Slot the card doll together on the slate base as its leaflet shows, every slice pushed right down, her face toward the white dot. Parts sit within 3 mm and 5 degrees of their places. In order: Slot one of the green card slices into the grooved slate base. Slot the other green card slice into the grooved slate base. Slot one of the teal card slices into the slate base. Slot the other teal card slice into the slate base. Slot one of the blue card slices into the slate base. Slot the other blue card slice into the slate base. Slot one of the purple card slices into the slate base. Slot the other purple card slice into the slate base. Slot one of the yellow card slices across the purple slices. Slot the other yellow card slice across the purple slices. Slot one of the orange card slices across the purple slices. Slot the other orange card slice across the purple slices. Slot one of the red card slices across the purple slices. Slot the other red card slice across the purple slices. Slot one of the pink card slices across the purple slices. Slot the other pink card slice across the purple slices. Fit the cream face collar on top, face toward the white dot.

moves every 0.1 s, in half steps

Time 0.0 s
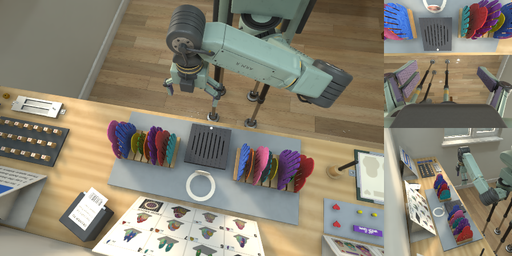C567 R494643334500600500402500522120e574622328

R500500500500500500460
R492502497500500500460
R480504494500500500460
R466504490500500500460
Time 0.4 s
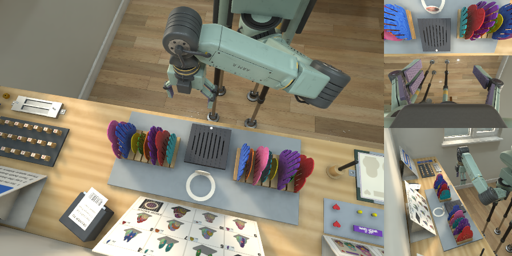C567 R491643334500600500403500522103e573622328

R455504485500500500460
R447506483500500500460
R444508483500500500460
R446508485499498502460
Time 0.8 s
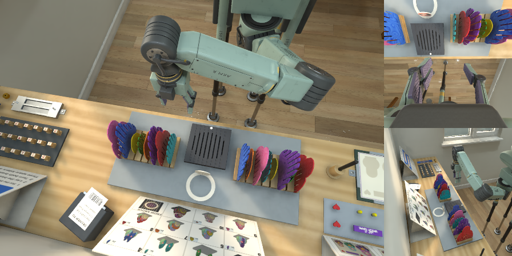C567 R481644330501600501402500522066e564621326

R445506482499498502460
R445506482499500502460
R445508482499500502463
R447508483
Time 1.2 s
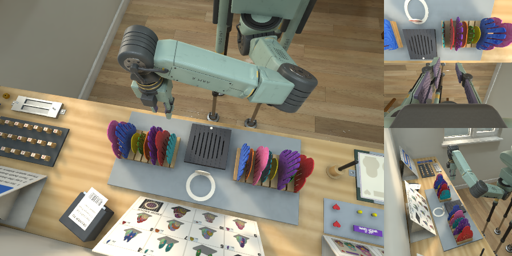C567 R469646327500600500402500521030e553620325

R447508483
R445508482
R444508483
R446508485
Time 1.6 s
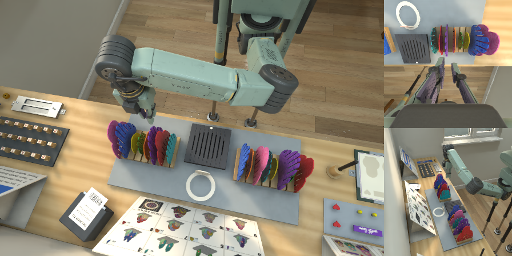C567 R459647323500600500402500521015e543621325

R446508485
R447508483
R447508483
R453506484
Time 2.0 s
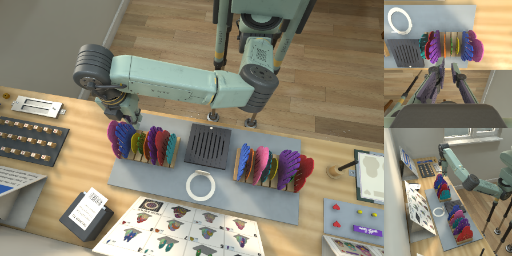C567 R449649320500600500402500521016e532622327

R464504489
R480504494
hold
R498500499500498500500
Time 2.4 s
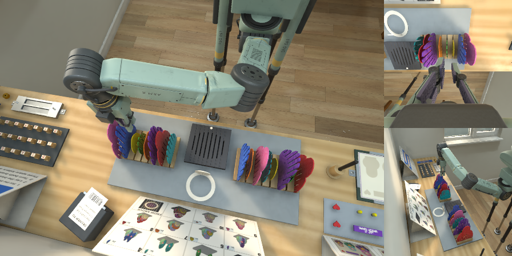C567 R443650318500600500402500521015e527622328

hold
hold
R500502500
R501512498
R501524498
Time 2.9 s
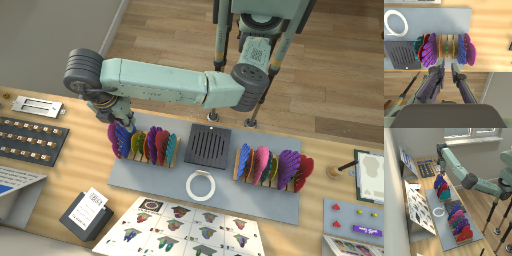C567 R443650318500600500402500520016e527623328

R502538497
R501548498
R502552497
R502552497
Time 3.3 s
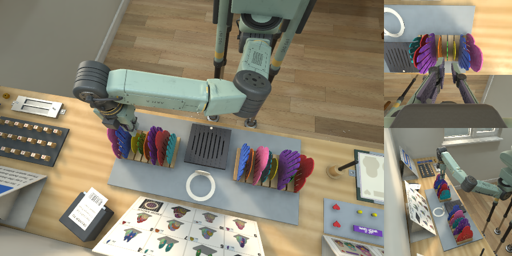C567 R444659318500600500402500521015e529627325

R502552497
R501552498
R501552498
R500552500
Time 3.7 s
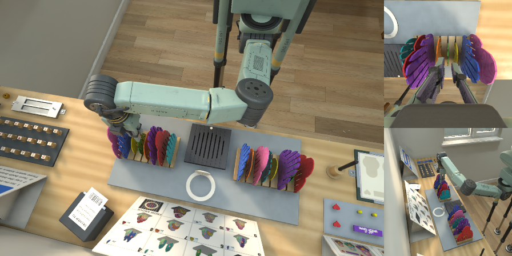C567 R444669317500600500402500520015e531632322

R500552500
R500550500
R500542500
R500530500
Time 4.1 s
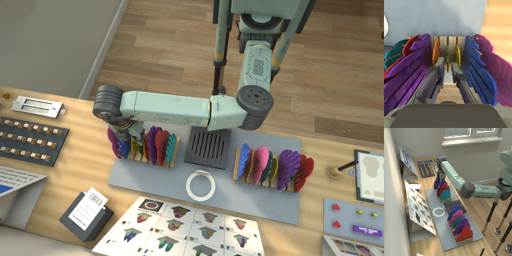C567 R444680317500600500402500520015e533637320

R500514500
hold
hold
R500500500500502500485
hold
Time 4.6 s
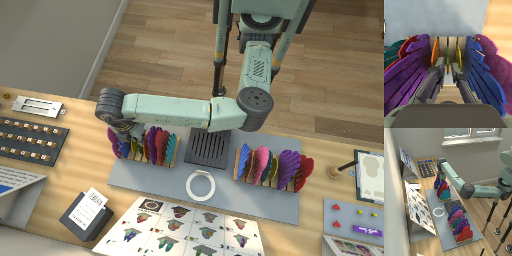C567 R444682317500600500402500521015e533637320

hold
hold
hold
hold
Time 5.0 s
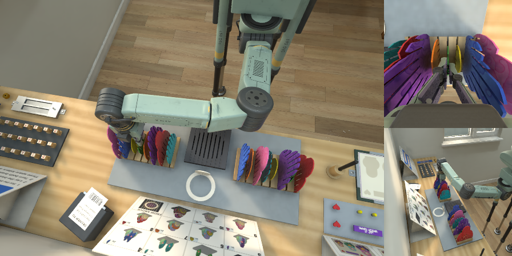C567 R444682317500600500402500521003e533638320

hold
hold
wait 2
R500486500
R500470500
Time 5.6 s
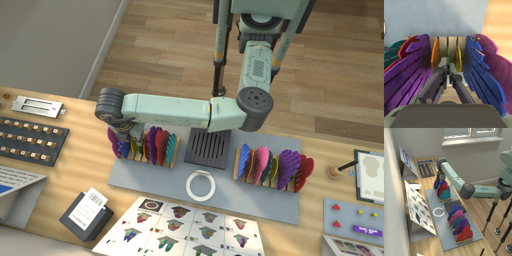C567 R444682317500600500402500521002e533637320

R500456507499498502500
R504454517
R508468536
R513490551
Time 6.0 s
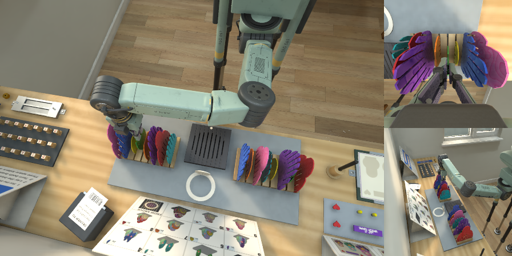C567 R445673321499600500402499520002e533633322

R514500561
R512500562501500498500e510486504
R512498562
R512500562
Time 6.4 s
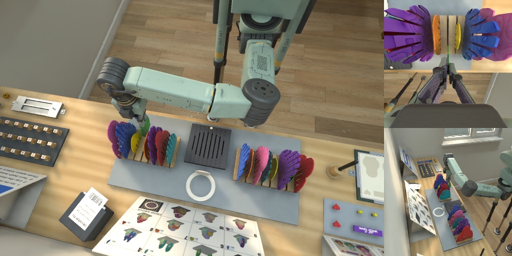C567 R447673333500600499402500520002e535630322

R514500564
R515500562
R524500556
R535500546
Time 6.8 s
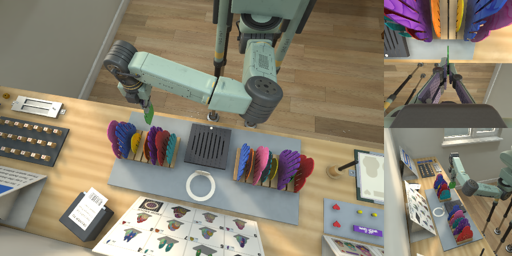C567 R451673346500600499402500520002e537629322

R550500525
R561500505
R564500493
R561500486
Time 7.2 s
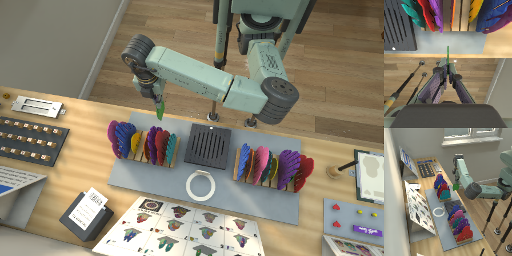C567 R462673349499600500402499520002e547629321

R563500483
R561502482
R561502479
R558502475
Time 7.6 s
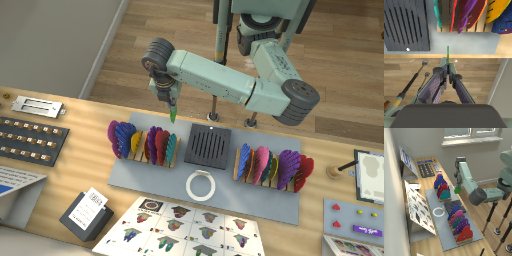C567 R475673345499600500402499520002e560631321

R556500472
R554500468
R551502464
R547504459e553510510
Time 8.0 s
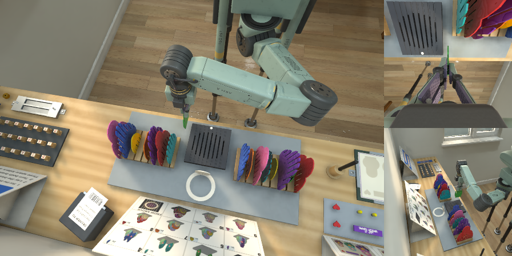C567 R486673339499600500402499520002e572635322

R537504453e549488519
R528504444e541480521
R511504441
R500506441
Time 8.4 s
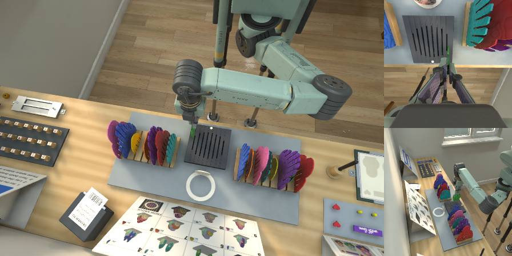C567 R492674328500600500402499520002e580634325

R493506451
R494504465
R497500482
hold
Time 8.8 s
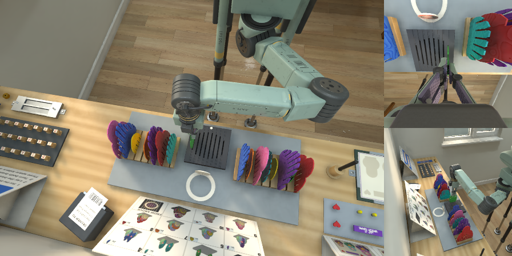C567 R491675320500600500402500521002e579635324

R498500499
hold
hold
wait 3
R502502501
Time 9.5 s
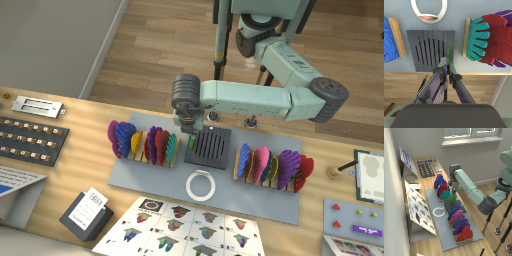C567 R491675320500600500402500520002e579635324

R502504501
R500506500
R500506500
R499508502
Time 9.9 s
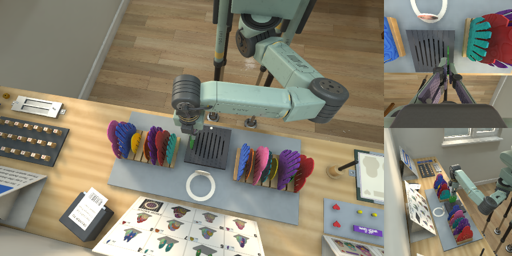C567 R491676320500600500402500520002e579635324

R500508500
R500508500
R500506500
R500508500
R500510500
R500500500
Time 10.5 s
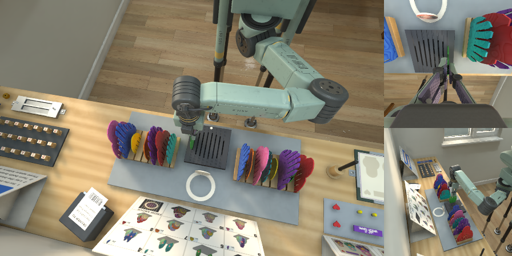C567 R491677320500600500402500520002e579636324

hold
hold
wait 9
R502500501
hold
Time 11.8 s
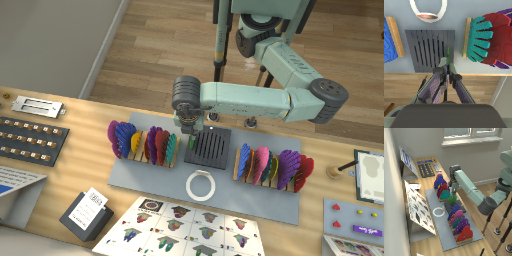C567 R491677320500600500402500520002e579636324

R503502499
R501504498
R501506498
R500504500
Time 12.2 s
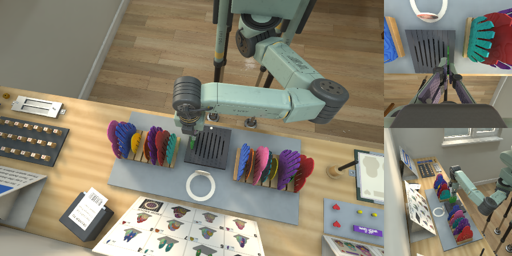C567 R491678320500600500402500520002e580636324

R502504501
R502504501
R500506500
R500506500
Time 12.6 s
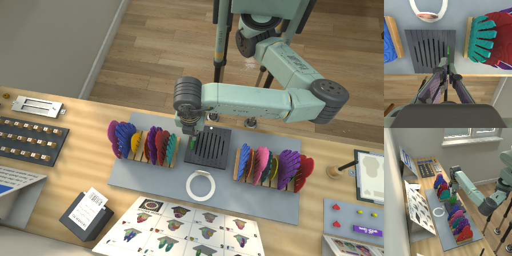C567 R491679320499600500402500520002e580637324

R500506500
R500504500
R500504500
R500506500
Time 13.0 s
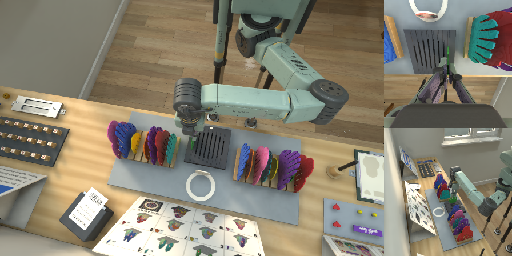C567 R491680320500600500402500520002e580637324

R500506500
R500504500
R500506500
hold
R500508500
hold
R500510500
R500500500
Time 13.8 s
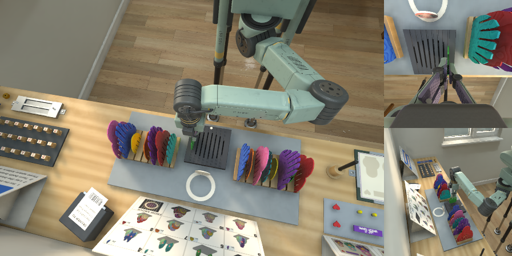C567 R491680320500600500402500520002e580638324

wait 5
R500502500
hold
R500504500
R500506500
R500508500
R500510500
R500512500
R500514500
R500516500
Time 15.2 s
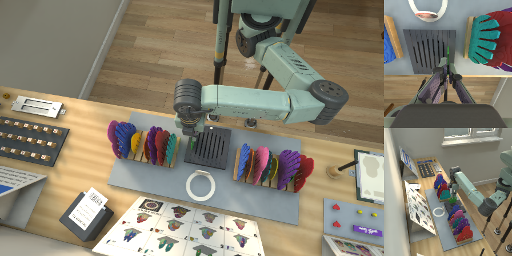C567 R491680320499600500402499520002e580638324

R500518500
hold
R500520500
hold
R498502499
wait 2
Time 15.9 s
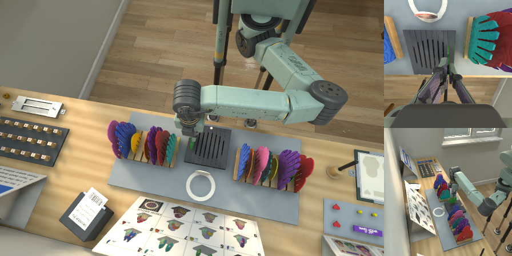C567 R491680320500600500402500520002e580638324

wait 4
R500500500
R500498500
hold
R500496500
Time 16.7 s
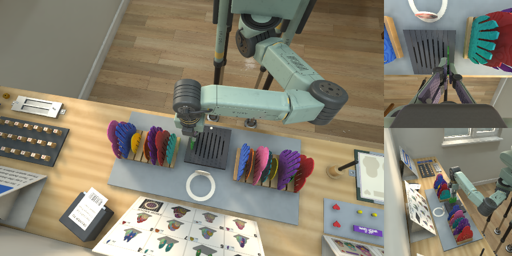C567 R491680320500600500402500520002e580637324

hold
hold
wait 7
R500502500
hold
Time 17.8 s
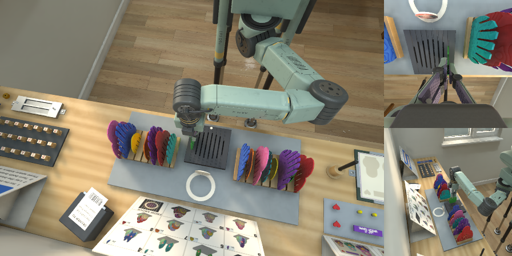C567 R491680320500600500402500520002e580637324

R500504500
R500504500
hold
hold
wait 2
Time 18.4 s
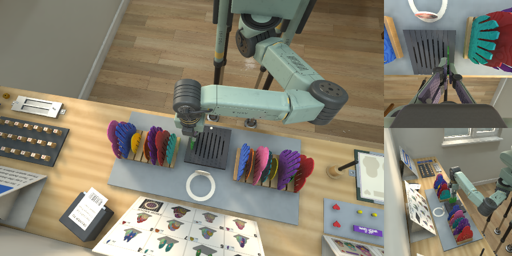C567 R491680320500600500402500520002e580638324

R500502500501500498514
R500502500501500498507
hold
hold
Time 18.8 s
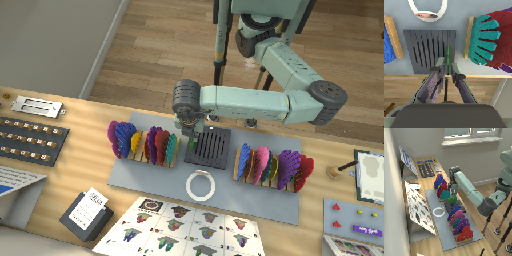C567 R491680320500600500402500520013e579638324

hold
hold
hold
hold
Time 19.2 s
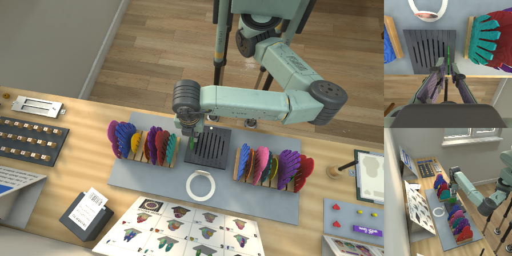C567 R491680320500600500402500520013e579638324

hold
hold
R500482500
R500464500
R500442500
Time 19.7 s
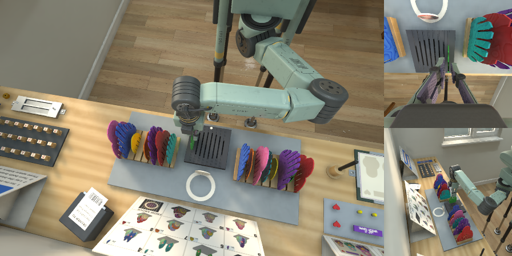C567 R491676320500600500402500520013e579636324

R504434500
R523438501494500501500
R547452504489500502500
R565470506486500503500
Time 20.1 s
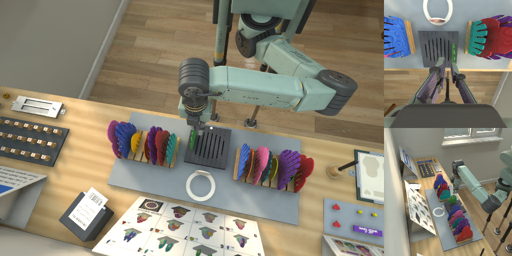C567 R498664320499600495402500520013e582631327

R572480506485500502500
R575488505485500502500
R578490507483500504500e583494555
R577492506483500504500e586486569
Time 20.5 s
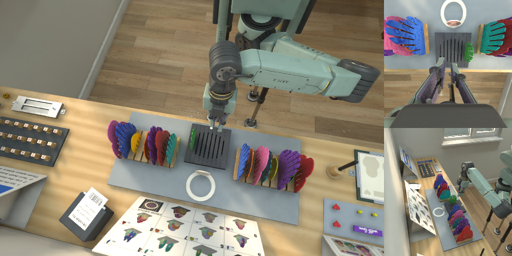C567 R513661322496598483402500520013e598631336

R575492505485500502500e578498564
R575496501485500502500e573512563
R579498496485500502500e578508578
R579500491483500504500e573514579
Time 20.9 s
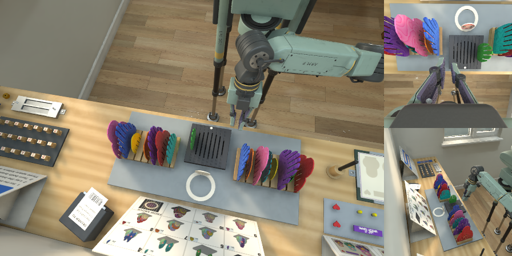C567 R527661322494596473402500521013e615631351

R576500489483500504500e570518585
R575506486483500504500e565522588
R578508486482500503500e560536585
R576506484483500504500e551556573
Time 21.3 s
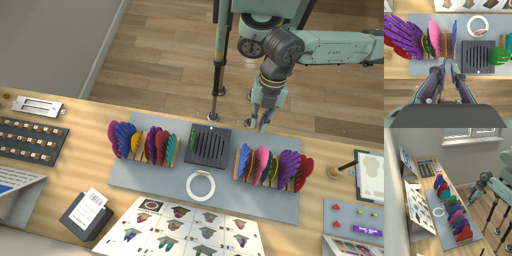C567 R545661319491591460402500521013e628637368

R575508483483500504500
R574508481482500503500
R574508481482500503500
R574512481486500503500
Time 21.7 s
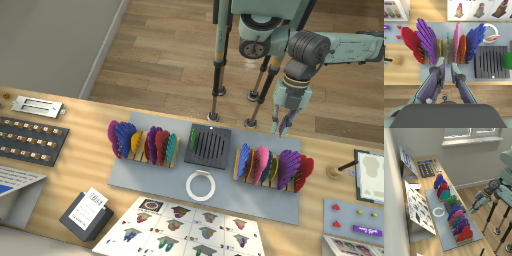C567 R560663315489585449402500521013e636652382

R574516481490498501500
R573516478493498500500
R569516477493498500500
R555514481494500501500
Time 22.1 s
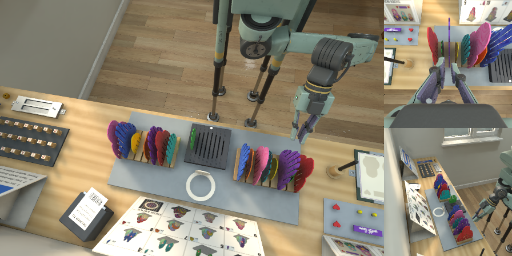C567 R573666311488583445402500521013e639665392

R537510486496500500500
R520504491
hold
hold
hold
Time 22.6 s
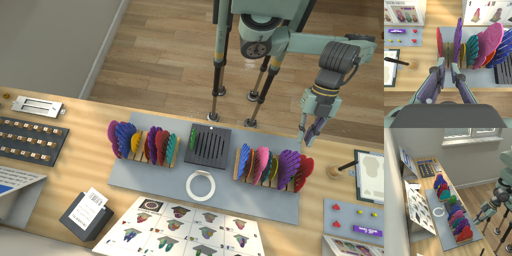C567 R578667309488582443402500521013e640669395

hold
R499506497500500500496
R498514492
R496524483
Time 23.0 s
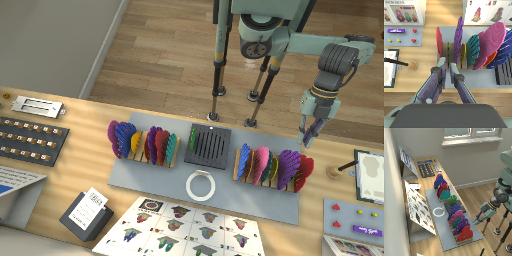C567 R578668309488582443402500521009e639670394

R496528481
R497530479
R496530481
R496530481
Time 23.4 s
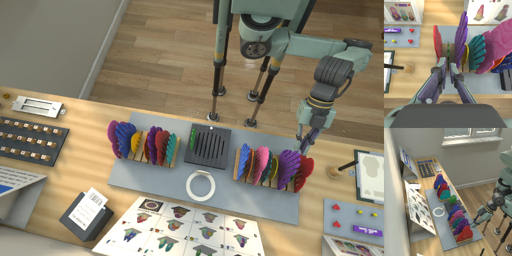C567 R577675304488582443402500521008e639673393

R497528482
R498522485
R498516489
hold
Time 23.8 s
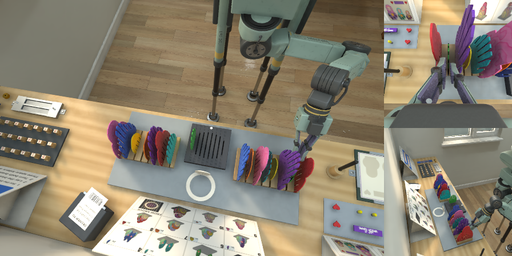C567 R576679301488582443402500521008e638676391

R499504497
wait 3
R501502498
R499504497
R499508494
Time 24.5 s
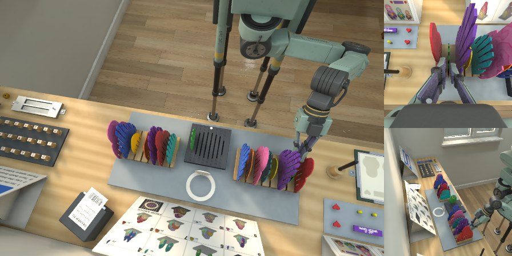C567 R576680301488582443402500521008e638676391

R498510492
R498512492
R498512492
R498512492
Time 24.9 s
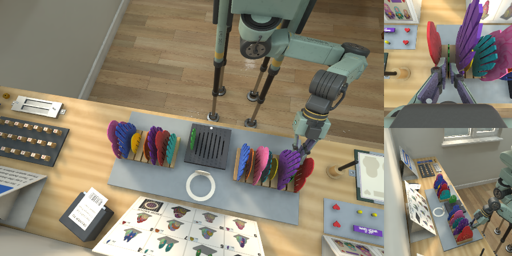C567 R576682299488582443402500521008e638677390

R498512492
R499510494
R498506496
hold
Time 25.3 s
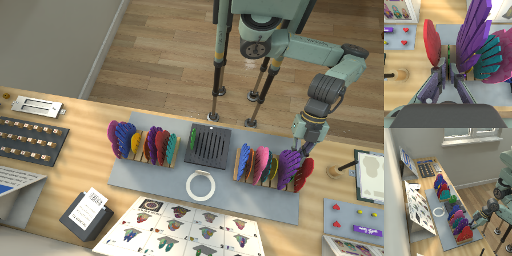C567 R576684298488582443402500521008e638678390

hold
R500500500
hold
hold
R500500500500500500492
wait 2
